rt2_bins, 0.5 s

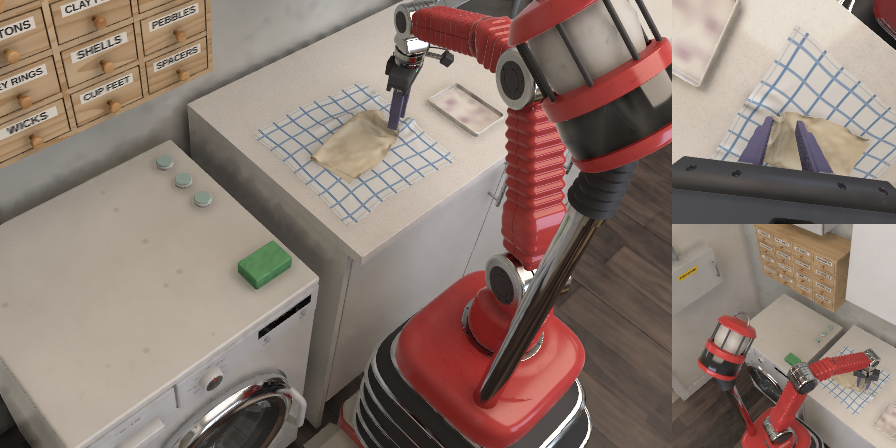R 531 -178 971, -2 1 -100, -41 91 2, 40. Camera -255 931 2120, 42 -50 -76, -69 -72 10

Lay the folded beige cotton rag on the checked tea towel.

0 127 132 128 126 127 127 175
